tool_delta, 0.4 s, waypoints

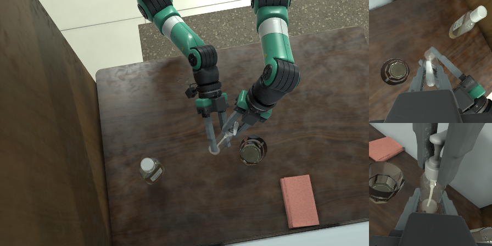R 36 1109 267, 18 45 -87, -79 -46 -40, 34. L 63 1040 290, -39 89 -23, -89 -31 33, 21. Camera 1245, -5 96 29, 100 6 0

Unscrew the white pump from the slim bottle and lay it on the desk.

R499500501500499501491 L501500499500500500527
